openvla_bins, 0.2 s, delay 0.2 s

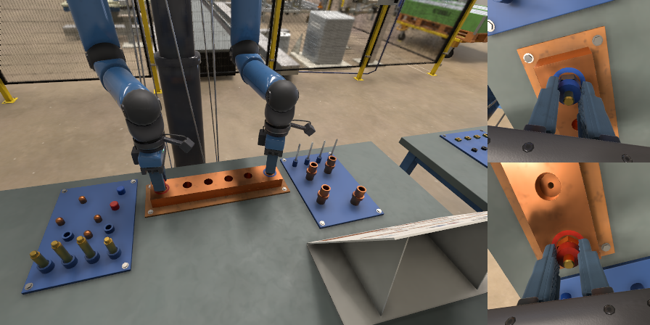R -227 53 657, -5 76 65, 15 65 -75, 25. L 82 9 730, -5 76 65, -17 63 -75, 25. Base. Camera 539, 5 -76 -65

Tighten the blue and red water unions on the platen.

128 128 128 124 187 179 94 128 128 128 125 188 178 108 128 128 128
